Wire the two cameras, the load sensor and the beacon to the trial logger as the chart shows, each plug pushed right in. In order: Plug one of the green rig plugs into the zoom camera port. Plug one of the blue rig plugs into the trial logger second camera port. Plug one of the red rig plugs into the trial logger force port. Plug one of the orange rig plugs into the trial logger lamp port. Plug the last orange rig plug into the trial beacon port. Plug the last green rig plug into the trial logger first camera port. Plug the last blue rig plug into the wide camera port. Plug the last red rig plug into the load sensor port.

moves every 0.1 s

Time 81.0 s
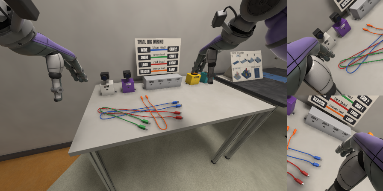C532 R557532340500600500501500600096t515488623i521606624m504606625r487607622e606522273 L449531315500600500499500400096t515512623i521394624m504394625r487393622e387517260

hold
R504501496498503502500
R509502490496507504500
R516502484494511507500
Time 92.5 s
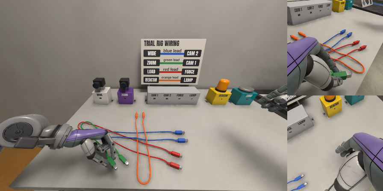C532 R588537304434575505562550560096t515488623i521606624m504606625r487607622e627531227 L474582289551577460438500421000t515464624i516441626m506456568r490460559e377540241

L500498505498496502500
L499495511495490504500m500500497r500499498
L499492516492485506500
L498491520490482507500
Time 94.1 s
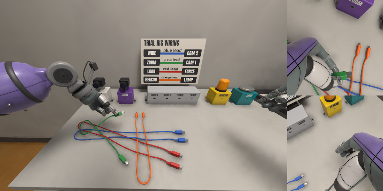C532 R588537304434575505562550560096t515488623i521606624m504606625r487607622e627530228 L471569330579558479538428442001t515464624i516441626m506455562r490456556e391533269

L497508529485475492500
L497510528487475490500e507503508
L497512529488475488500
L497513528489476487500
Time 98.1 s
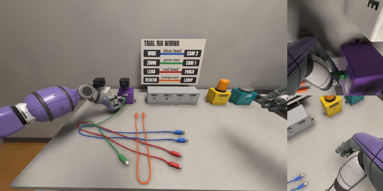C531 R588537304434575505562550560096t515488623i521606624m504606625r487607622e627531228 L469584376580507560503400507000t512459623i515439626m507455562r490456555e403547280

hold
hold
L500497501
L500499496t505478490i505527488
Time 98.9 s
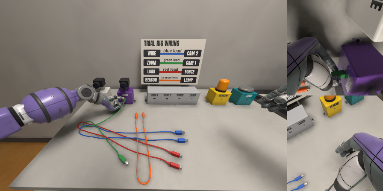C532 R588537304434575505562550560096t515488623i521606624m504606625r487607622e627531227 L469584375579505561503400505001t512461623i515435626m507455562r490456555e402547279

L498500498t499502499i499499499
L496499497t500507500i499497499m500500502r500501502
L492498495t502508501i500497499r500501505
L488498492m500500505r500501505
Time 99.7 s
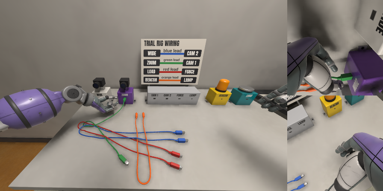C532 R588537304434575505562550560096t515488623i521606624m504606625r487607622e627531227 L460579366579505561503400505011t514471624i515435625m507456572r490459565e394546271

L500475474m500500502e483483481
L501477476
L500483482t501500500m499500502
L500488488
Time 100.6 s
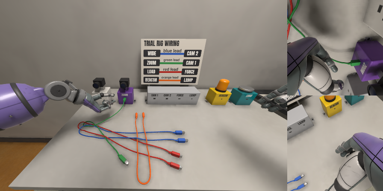C532 R588537304434575505562550560096t515488623i521606624m504606625r487607622e627531227 L460570356579505561503400505010t515471624i515435625m506456574r490459566e387540263

B499496500
B498491500
B496485500
B495480500
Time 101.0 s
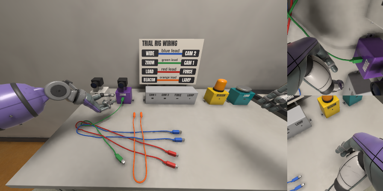C532 R588537304434575505562550560096t515488623i521606624m504606625r487607622e627530227 L460570356579505561502400505010t515471624i515435625m506456574r490459566e387540263

B494477500
B494473499
B493469499
B492466499
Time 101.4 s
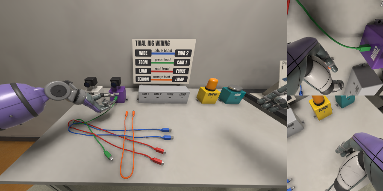C532 R588537304434575505562550560096t515488623i521606624m504606625r487607622e625530228 L460570356579505561503400505010t515471624i515435625m506456574r490459566e385540264

B491464500
B491463500
B491461500
B491462499
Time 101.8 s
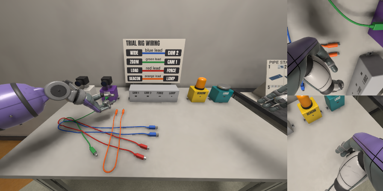C531 R588537304434575505562550560096t515488623i521606624m504606625r487607622e627531227 L460570356579505561503400505010t515471624i515435625m506456574r490459566e387540263

B491462499
B491463500
B492465500
B492468500
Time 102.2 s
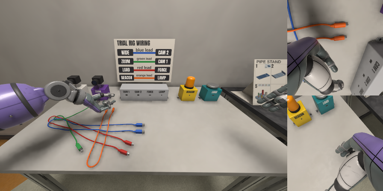C531 R588537304434575505562550560096t515488623i521606624m504606625r487607622e625531228 L460570356579505561503400505010t515471624i515435625m506456574r490459566e385540264

B493471499
B494475500
B495478500
B496483500
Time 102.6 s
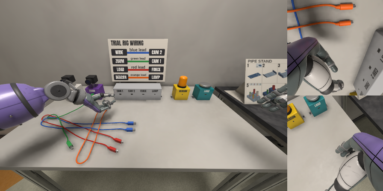C532 R588537304434575505562550560096t515488623i521606624m504606625r487607622e626531228 L460570356579505561503400505010t515471624i515435625m506456574r490459566e386540263

B497488499
B498493500
hold
hold
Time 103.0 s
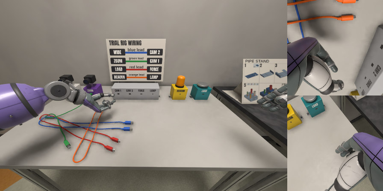C531 R588537304434575505562550560096t515488623i521606624m504606625r487607622e627531227 L460570356579505561503400505010t515471624i515435625m506456574r490459566e387540263

hold
hold
hold
L501501498500504504500
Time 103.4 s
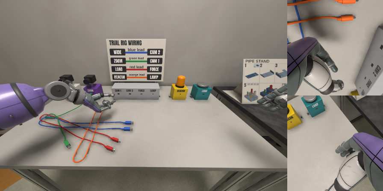C532 R588537304434575505562550560096t515488623i521606624m504606625r487607622e627531227 L460570356580506560503400505010t515471624i515435625m506456574r490459566e387540263

L501502496500508508500
L501502494500512512500
L502502492501515515500
L503503491502518517500
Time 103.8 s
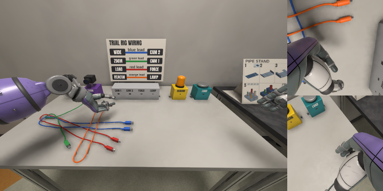C532 R588537304434575505562550560096t515488623i521606624m504606625r487607622e627531227 L461571353587521545522403502010t515471624i515435625m506456574r490459566e388538266

L504505490504520519500
L504505490506520520500i501500500
L504505489508521520500
L504505489509521519500i500501500
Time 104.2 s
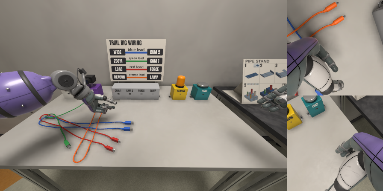C532 R588537304434575505562550560096t515488623i521606624m504606625r487607622e627531227 L462574348588540524544412485010t515471624i516435625m506456574r490459566e391536269

L505505489511521517500i499500500e503493504
L506505489513521516500e500494500
L505506489514521515500e499498499
L505507488515521514500e497499496
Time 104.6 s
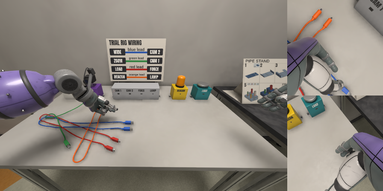C532 R588537304434575505562550560096t515488623i521606624m504606625r487607622e627530228 L464577342579561505555432451010t515471624i515435625m506456574r490459566e391533269

L505507488515521512500
L505507489516521510500
L504509489517521509500
L504508488519522508500
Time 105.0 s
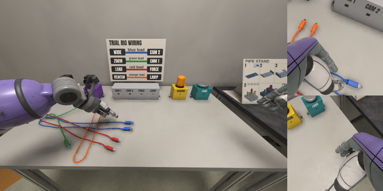C532 R588537304434575505562550560096t515488623i521606624m504606625r487607622e627531227 L466581338571571498546453425010t515471624i515435625m506456574r490459566e389535266

L504508488519521506500
L504508488519521504500
L504508488519521503500
L503507490517519501500
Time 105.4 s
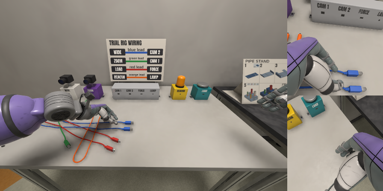C532 R588537304434575505562550560096t515488623i521606624m504606625r487607622e627531227 L468585332564577498518483403010t515471624i515435625m506456574r490459566e385538260

L503507491515517500500
L502506492513514499500
L501505494510511499500
L500502497505506499500
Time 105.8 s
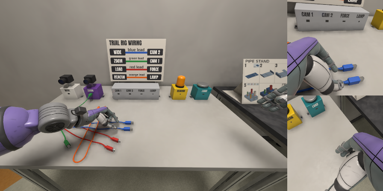C532 R588537304434575505562550560096t515488623i521606624m504606625r487607622e627531227 L468587329564577499500499400010t515471624i515435625m506456574r490459566e382541254

hold
hold
L507501500e503498506
L513502500
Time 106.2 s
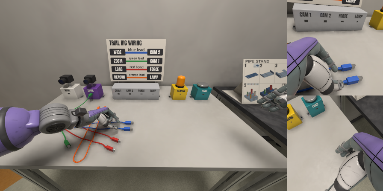C532 R588537304434575505562550560096t515488623i521606624m504606625r487607622e627531227 L470587329564576499498500400010t515471624i515435625m506456574r490459566e382541255

L518504500
L518505500500499500500
L516507500
L514510500
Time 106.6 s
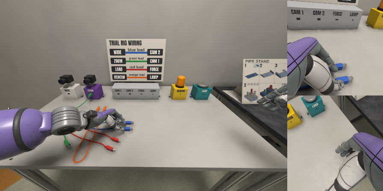C532 R588538304434575505562550560096t515488623i521606624m504606625r487607622e627531227 L477590329564576499499500400010t515471624i515435625m506456574r490459566e385543260

L508512500
L504512500
L501510500
L500507500
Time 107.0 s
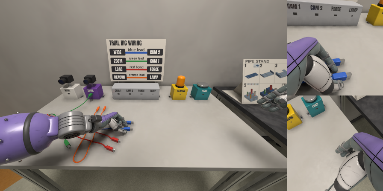C532 R588537304434575505562550560096t515488623i521606624m504606625r487607622e627531227 L479594329565576500499500400010t516471624i515435625m506456574r490459566e387546262

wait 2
Lt499498500i500502500
Lt499496500i500504500
Li500505500
Lt499496500i500505500
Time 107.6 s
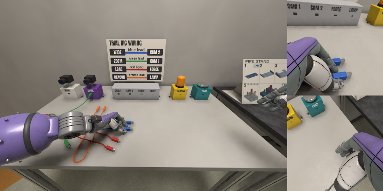C532 R588537304434575505562550560096t515488623i521606624m504606625r487607622e627531227 L479594329565576500499500400006t516468624i516438626m506456574r490459566e387546262

Lt499496500i500505500
Lt499496500i501506500
Li501506500
Lt499495498i501506498m500500499
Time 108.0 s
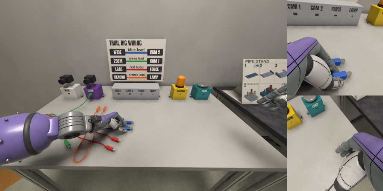C531 R588537304434575505562550560096t515488623i521606624m504606625r487607622e627531227 L479594329565576500499501400003t516466625i516441626m506456574r490459566e387546262

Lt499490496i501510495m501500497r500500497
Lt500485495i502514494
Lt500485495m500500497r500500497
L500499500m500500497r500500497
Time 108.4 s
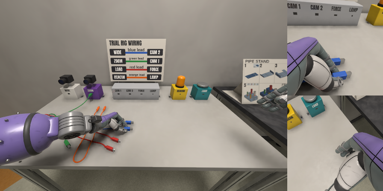C531 R588537304434575505562550560096t515488623i521606624m504606625r487607622e627531227 L479595329565576500499500400001t517465624i516443625m507456571r490459563e387546262

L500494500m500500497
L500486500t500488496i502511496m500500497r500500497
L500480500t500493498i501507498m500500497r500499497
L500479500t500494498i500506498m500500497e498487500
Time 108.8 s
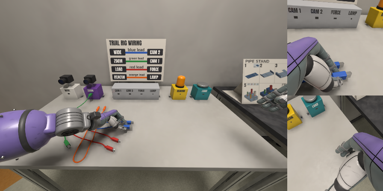C532 R588537304434575505562550560096t515488623i521606624m504606625r487607622e627531227 L479590329564576500499500400001t516465624i516442625m506456567r490459559e386544261

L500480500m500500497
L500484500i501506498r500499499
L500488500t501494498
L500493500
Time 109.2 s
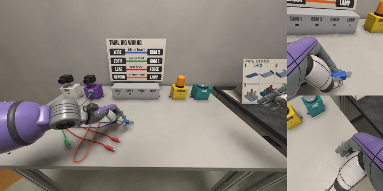C532 R588537304434575505562550560096t515488623i521606624m504606625r487607622e627531227 L479582329564576500499500400002t515466624i516442625m507456565r490458557e386540261

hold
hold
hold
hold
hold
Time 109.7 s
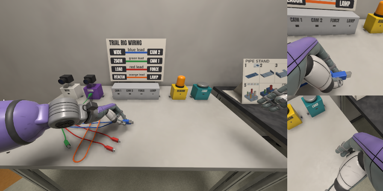C532 R588537304434575505562550560096t515488623i521606624m504606625r487607622e627531227 L479582329564576500499500400002t515466624i516442625m507456565r490458557e386540261

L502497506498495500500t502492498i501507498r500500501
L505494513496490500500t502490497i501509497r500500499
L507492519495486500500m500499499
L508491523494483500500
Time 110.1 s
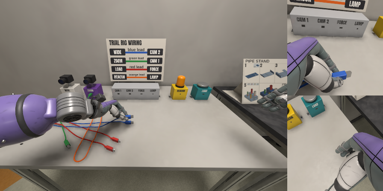C532 R588537304434575505562550560096t515488623i521606624m504606625r487607622e627531227 L481579335564576505514494401002t516465624i516442625m507455564r490458557e389540266

L509490528493479499500m500499499r500499499
L511490532492477498500t501488497i502512496m500500499
L512495535492475497500t502486496i503514495e532496533
L512500535492475496500t502483495i503516494e534497531
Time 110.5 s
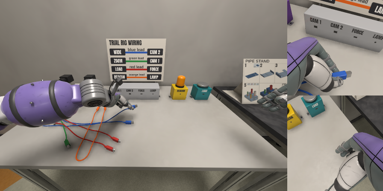C532 R588537304434575505562550560096t515488623i521606624m504606625r487607622e627530227 L485576349563575518546481413001t516465624i517442625m507455563r490457556e399539278

L511505534493475496500t502481493i503518492e535501528
L511510532494476496500t503480492i503521491e534504524
L510513529494478496500t502479491
L509512524495481496500i504521491
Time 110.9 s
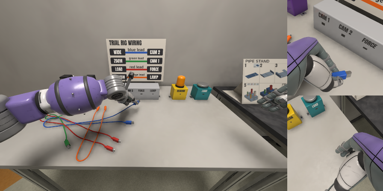C532 R588537304434575505562550560096t515488623i521606624m504606625r487607622e627530227 L489580363560574531570470435001t516464624i516442625m507455563r490457556e414540289

L507510519497485496500t503479492
L504507514498488496500
L500503510496491495500t502482494i503518493
L497499507494492493500t502489497i502512496m500500499
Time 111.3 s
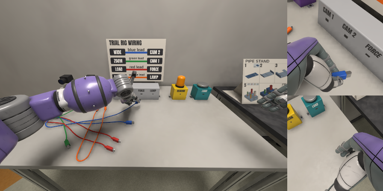C532 R588537304434575505562550560096t515488623i521606624m504606625r487607622e627531227 L490582369560571536577461449001t516464624i516442625m507455563r490457556e421542293

L493497507491491490500t502491497i502509497
L491497507489490487500
L489496509488489483500t501491497
L487497510488487480500e496503498
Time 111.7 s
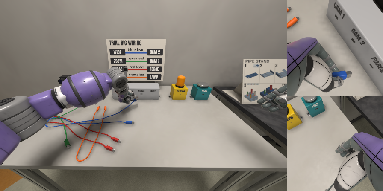C532 R588537304434575505562550560096t515488623i521606624m504606625r487607622e627531227 L487581371567565535574442466002t517465624i517442626m507455562r490457556e422543292

L486499510489487479500t501490497i501511496e495504498
L486500511489487478500t502487496i502513495e494508496
L486503511490487476500t502485495i502516494e493513495
L487507510492487476500t502483494i502517493e491516492
